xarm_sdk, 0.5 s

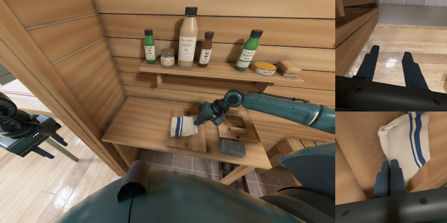R 428 -234 62, 19 47 -86, 32 80 51, 2. L 373 327 130, 0 0 -100, -84 54 0, 39. Base. Head -12 46. Camera 108 -17 515, 68 -15 -72, -21 -98 0
right.set_servo_cartesian([427.6, -233.9, 62.0, 149.5, 0.3, 158.1])
right.set_gripper_position(17)
left.set_servo_cartesian([373.4, 326.6, 129.9, -179.7, -0.1, -122.9])
left.set_gripper_position(300)
base.move(0.0, 0.0, 0.0)
head.move(-12.0, 45.9)

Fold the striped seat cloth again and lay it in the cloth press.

right.set_servo_cartesian([421.9, -249.3, 49.5, 146.4, 0.3, 158.2])
right.set_gripper_position(0)
base.move(-0.1, 0.0, 0.0)
